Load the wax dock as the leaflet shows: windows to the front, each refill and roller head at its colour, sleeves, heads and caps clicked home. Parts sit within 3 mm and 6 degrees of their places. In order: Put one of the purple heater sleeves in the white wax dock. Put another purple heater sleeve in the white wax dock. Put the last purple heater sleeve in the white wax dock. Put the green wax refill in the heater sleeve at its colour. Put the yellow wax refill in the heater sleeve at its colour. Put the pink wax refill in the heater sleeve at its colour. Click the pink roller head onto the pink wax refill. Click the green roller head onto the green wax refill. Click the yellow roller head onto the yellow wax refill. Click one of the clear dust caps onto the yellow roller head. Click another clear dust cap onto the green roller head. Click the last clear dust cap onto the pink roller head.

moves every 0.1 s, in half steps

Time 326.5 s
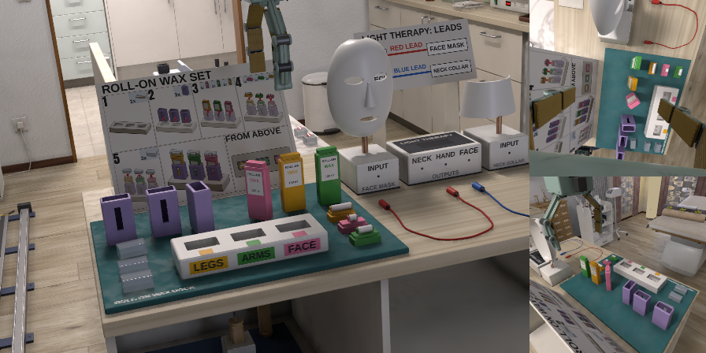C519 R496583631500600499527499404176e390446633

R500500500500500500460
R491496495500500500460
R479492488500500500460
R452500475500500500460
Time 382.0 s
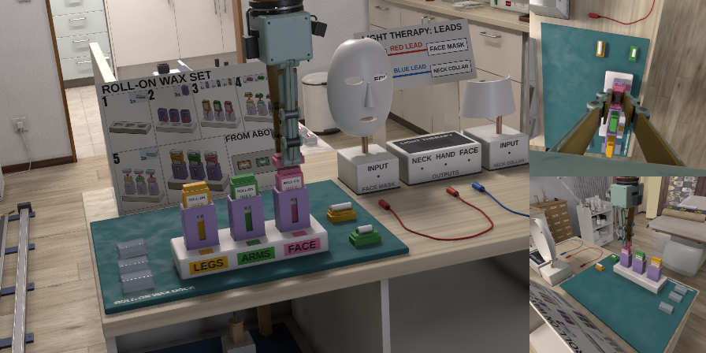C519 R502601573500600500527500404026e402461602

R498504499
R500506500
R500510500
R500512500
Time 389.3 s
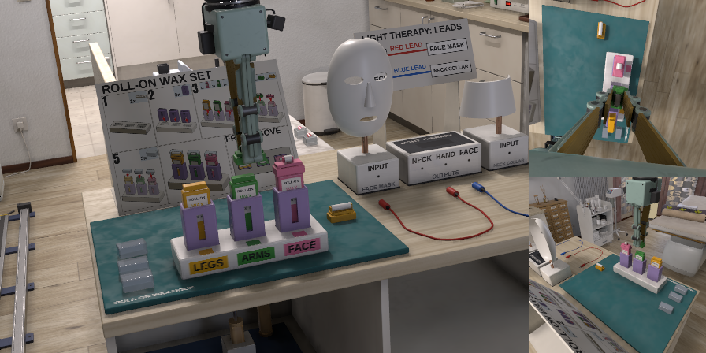C519 R484598567502600499526499404026e389450599

R483528497499502502500
R494514499
hold
hold
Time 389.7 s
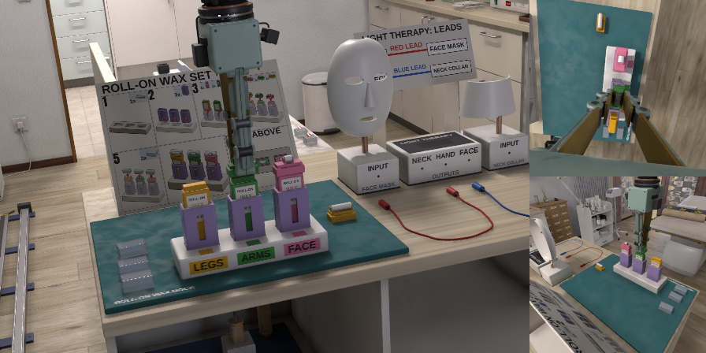C519 R482601566501600499526499403026e389450599

hold
R500502500500498500500
R499506502
R498508503
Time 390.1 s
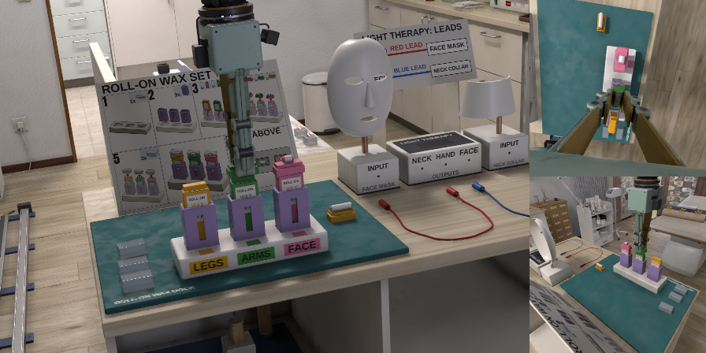C519 R482602566501600499526499404026e390451599

R499510502
R500512500
R500512500
R498512499
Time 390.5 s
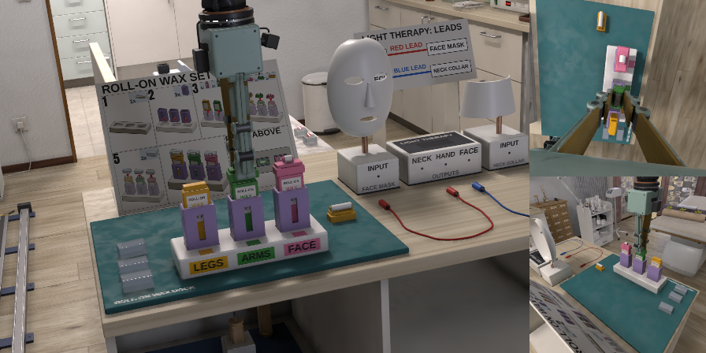C519 R482604567501600499526499404026e390451599

R498516499
R498518499
R497520501
hold
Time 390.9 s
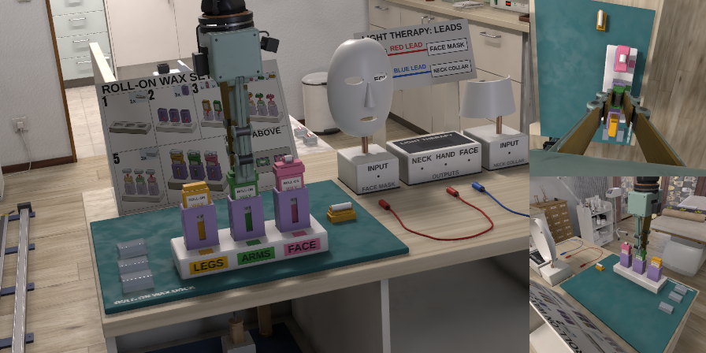C519 R482605567501600499526499404026e391452599

hold
R498512499499500502517
R498508499
R497502501500500500500
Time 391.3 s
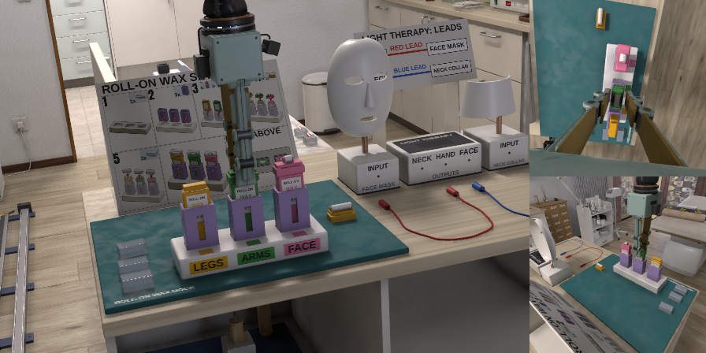C519 R482606567500600499526499404043e391452599

hold
hold
hold
hold
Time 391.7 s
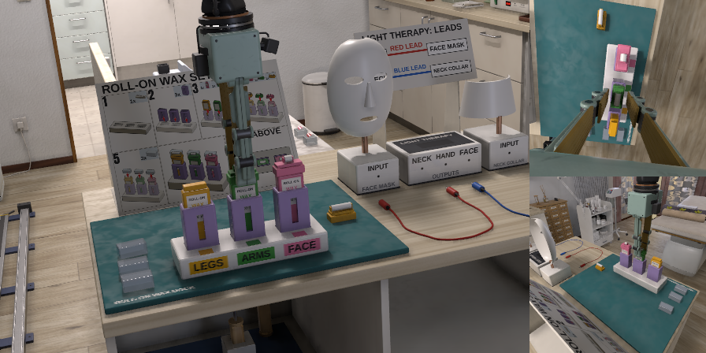C519 R481605567501600499526499404043e391452599

hold
hold
hold
R500484500
R503466502
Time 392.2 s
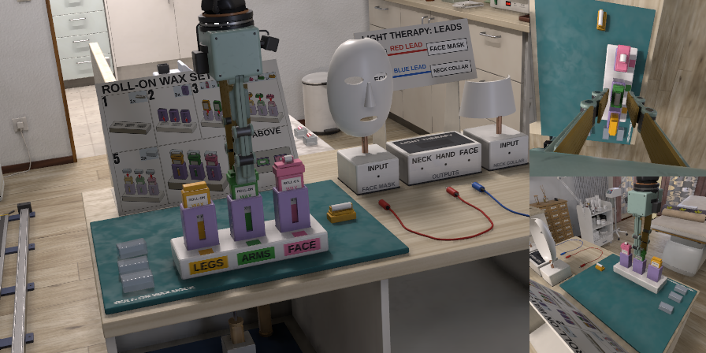C519 R482605567501600499526499404043e390451599

R509442508
R522432517
R545436535
R565456551
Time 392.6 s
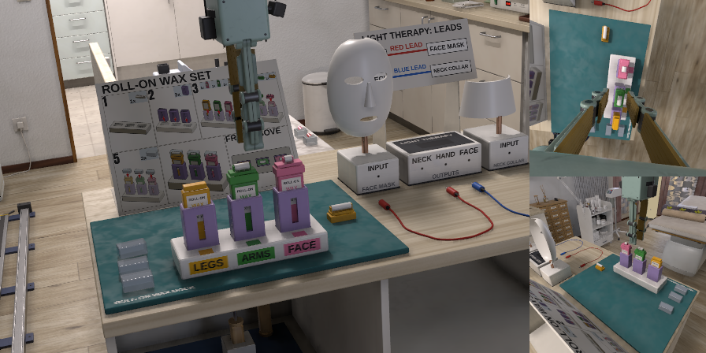C519 R488590572501600499526498404043e388448602

R579490559
R583514561
R583534561
R581548560501498498500
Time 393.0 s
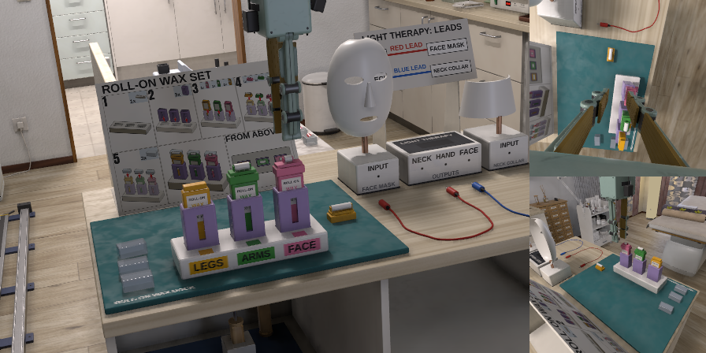C519 R503592583499600498526499404043e399457608

R574558556
R570566551
R565576547
R557584542
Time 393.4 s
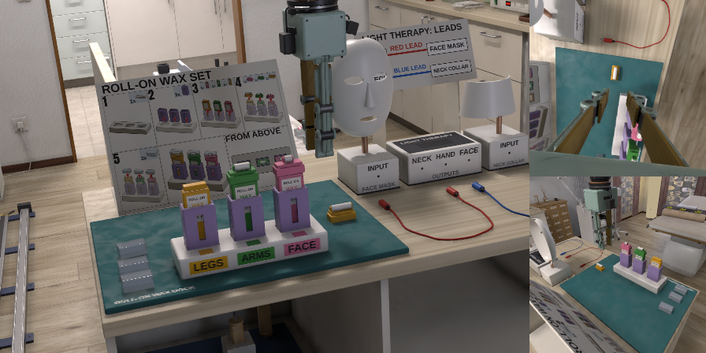C519 R517605594499600499527499404043e413471613

R547592534
R539596529
R526588519
R514574512
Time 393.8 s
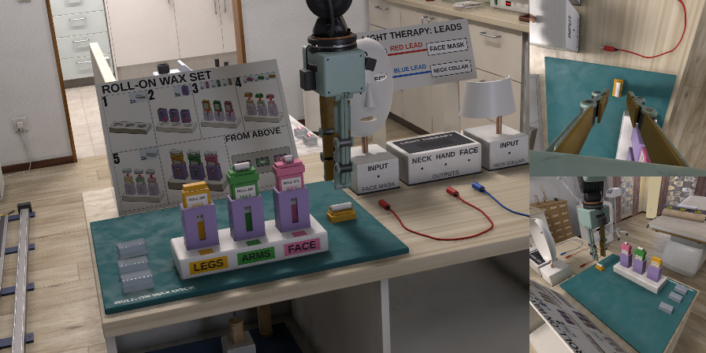C519 R525625600499600499527499404043e423484616

R506552506
R502536501
R500516500501500498500
hold
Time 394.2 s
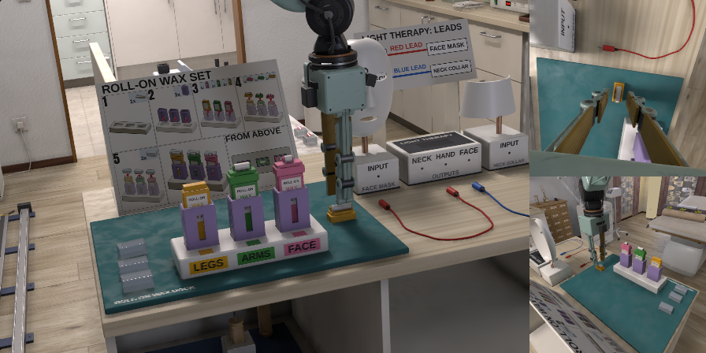C519 R526631601500600499527499404043e425488615

hold
hold
R501520498
R499538497
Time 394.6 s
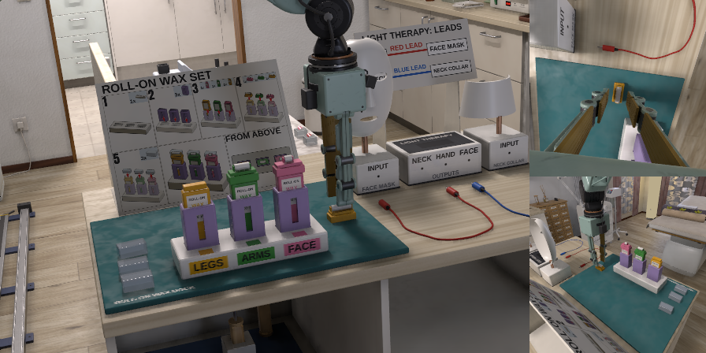C519 R526633600500600499527499404043e425488615

R499546497
R498536499
R500524500
R501516498501500498473
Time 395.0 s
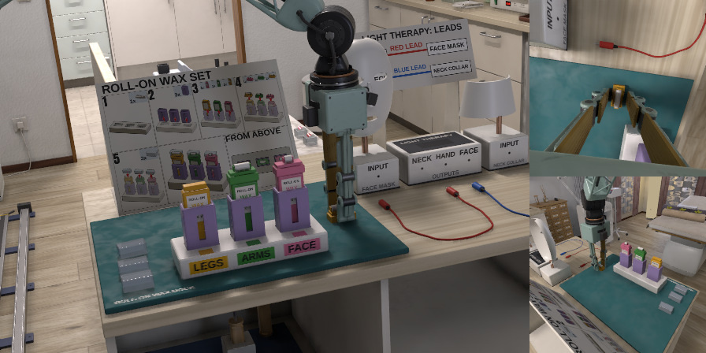C519 R526640600500600499527499404043e427493615

R500506500
R498504499
hold
hold
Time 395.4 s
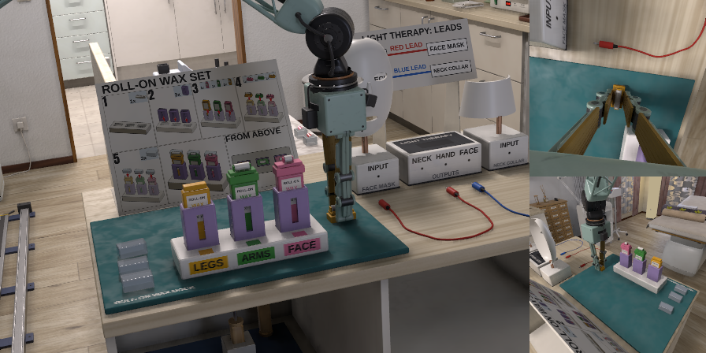C519 R526641600500600500527500404026e427493614

R500502500
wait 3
R500486500
R500464500
R495430497
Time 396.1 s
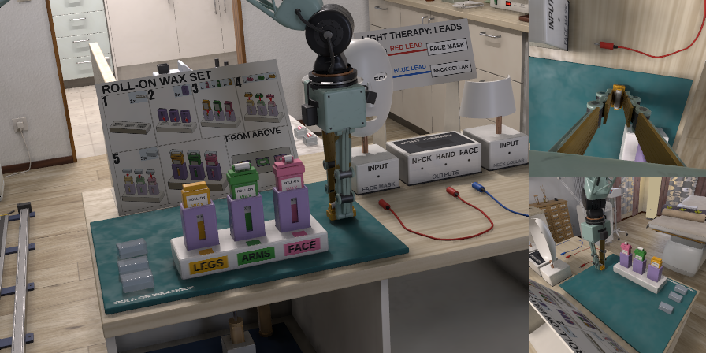C519 R526639600500600500527500404026e426491615

R489408496
R475396488499500502500
R462396478
R448406466
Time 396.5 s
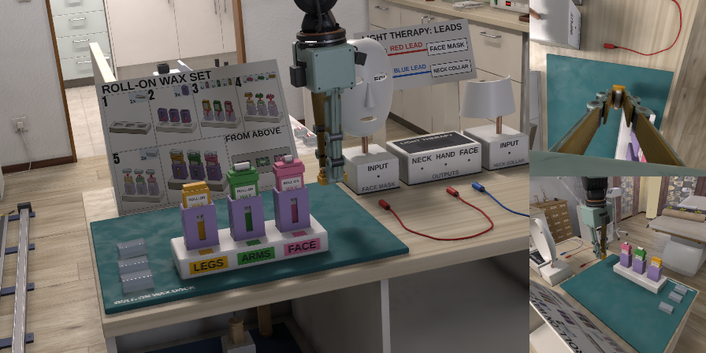C519 R522620599502600499527498404026e417477615

R439414458
R429424455
R424432452
R417444448
